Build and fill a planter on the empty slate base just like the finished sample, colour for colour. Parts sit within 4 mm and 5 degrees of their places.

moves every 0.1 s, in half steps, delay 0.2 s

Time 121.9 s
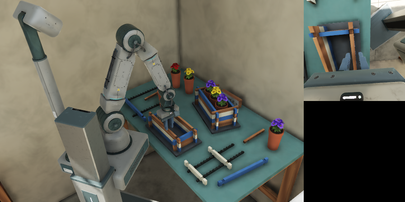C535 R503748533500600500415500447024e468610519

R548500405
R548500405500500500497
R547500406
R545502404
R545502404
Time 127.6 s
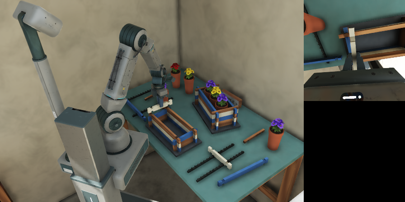C535 R491742579500600499549499413011e470613529

R500516500
hold
hold
hold
R501504499
R503510497
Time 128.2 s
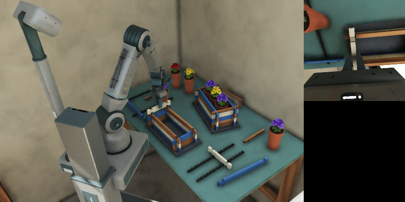C535 R489747583500600500553500415011e473617534

R503518497
R501522499
R500520500
R500516500
R500516500
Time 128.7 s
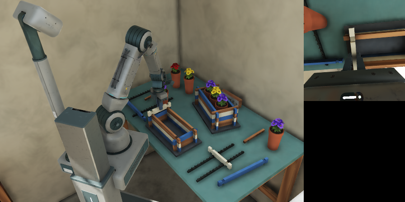C535 R490751582500600500553500415011e475618536

R500514500
R500510500
hold
hold
R501500501
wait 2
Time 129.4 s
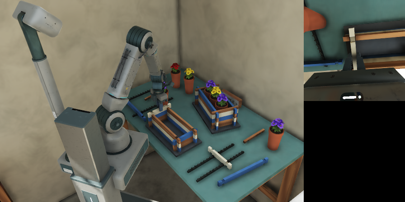C535 R490753582500600500553500415011e476620538

hold
R500502500500500500514
R500502500500500500513
R500500500
hold
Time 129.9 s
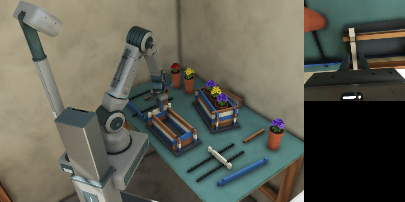C535 R490753583500600500553500415025e476620538

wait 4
R499482499
R502462496
R512446484500510500500
R528444469500522500500
R546462447500532500500
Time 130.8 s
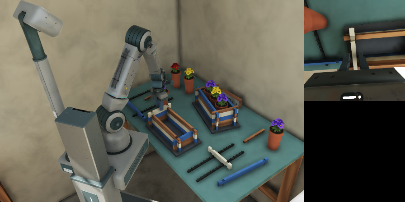C535 R490749582500600500553500415024e474618536

R563484429500538500500
R570496420500540500500
R572500418500540500500
R569500418499540499500
R570500420499540499500
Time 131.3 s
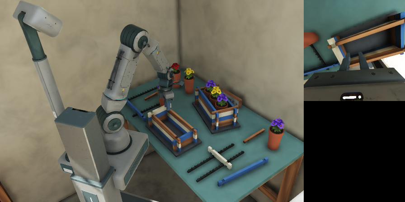C535 R503741568500600500527500404024e472613524

R570500420500540500500
R572500418500540500500e527506464
R572500418500540500500
R570500420499540499505
R570500420499540499500
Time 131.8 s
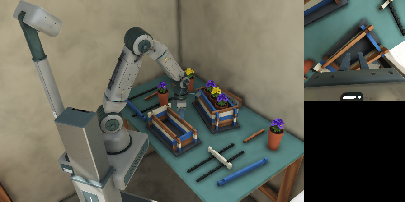C535 R522741547500600500491500400024e477613516

R570502420500538500500
R572502418500538500497
R572500418499540499500
R570500420499540499500
R570506420500540500500
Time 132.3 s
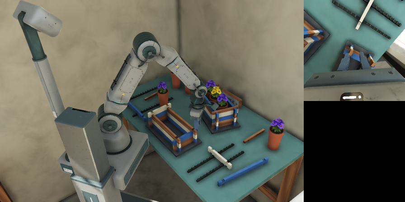C535 R540741525500600500457500410026e485617508

R570518420500540500500e547534471
R564530425500538500500e551540473
R549546441499534499500e550544481
R536556459499530499500
R518554478499524499500
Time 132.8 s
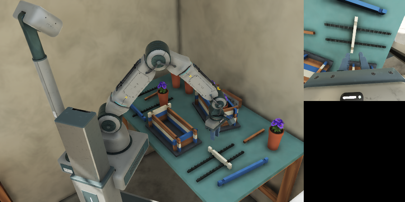C535 R559744504500600500428500431026e496624502

R508540490499518499500
R501522499
R500506500500502500500
R500500500
hold
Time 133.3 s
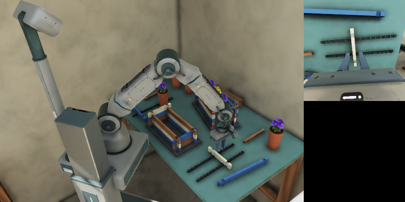C535 R564755499500600500416500446026e504633501

R500504500
R499526501
R499550501
R500562503
R501560501
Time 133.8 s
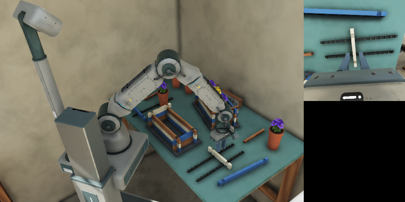C535 R564759499500600500416500446026e507636501

R500548500
R499536501
R500522500
R500512500
R500504500
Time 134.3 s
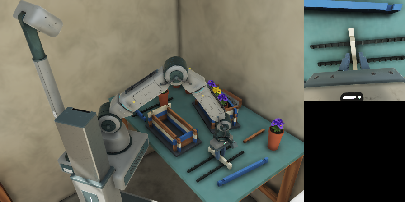C535 R564772499500600500416500446026e512643501

hold
R500500500500500500481
hold
hold
hold
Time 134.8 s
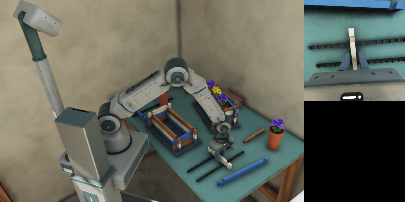C535 R564773499500600500416500446012e513643501

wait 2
R499480501500498500500
R499460501500494500500
R496448501500482500500
R494450503500472500500
R493448507500464500500
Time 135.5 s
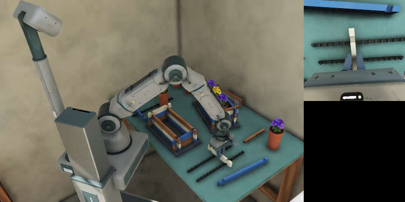C535 R564768499500600500418500443011e511641501

R487444512500462500500
R479446516501460501500e464462487
R474450521501460501500e464462487
R469456523500460500500e464464493
R465460527500460500500
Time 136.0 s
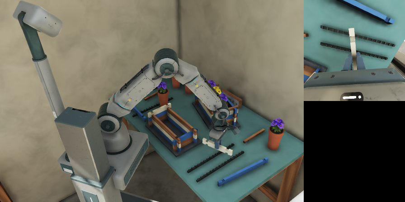C535 R560754502500600500441500419011e502631499

R460466531500460500500
R459470532501462501500
R455476533501462501500
R453482535500460500500
R453484535500460500500
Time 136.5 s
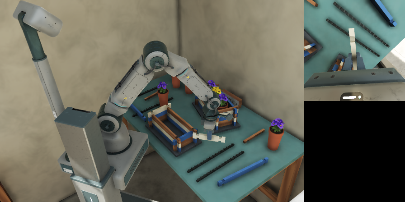C535 R550744509500600500473500404011e493622499

R453486537500460500500
R453490535501460501500
R452494536501460501500
R452494536500462500500
R452496536500462500500
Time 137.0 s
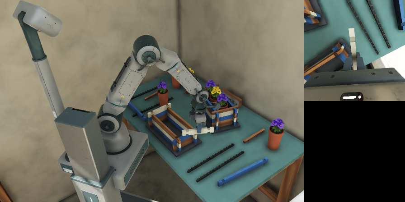C535 R538741518500600500510500400011e484616500

R453500537500460500500
R453504535499460501500
R462514529500464500500
R472522520501472501500
R487528509501484501500
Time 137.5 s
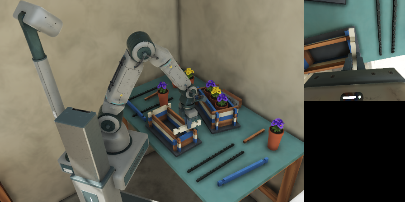C535 R525741528500600499544499410011e479613503

R497524503500494500500
R499516501500498500500
hold
hold
hold
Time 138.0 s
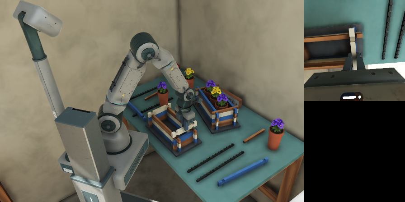C535 R523747530500600500553500415011e482615504

R504502496497500503500
R507508493495502507500
R507518496e527516497
R501524499e526516498
R500522500e518512502
R497518500
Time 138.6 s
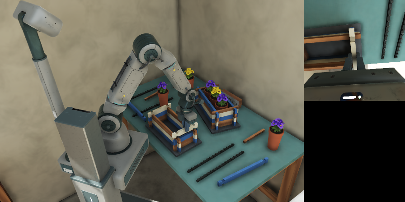C535 R524749529497600498552500415011e485617504

R500516500
R500514500
R500510500499500501500
hold
hold
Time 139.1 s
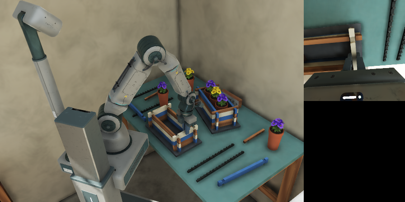C535 R524753529497600498552500415011e489619505

R501500501500500500500
hold
hold
hold
R500500500500500500514
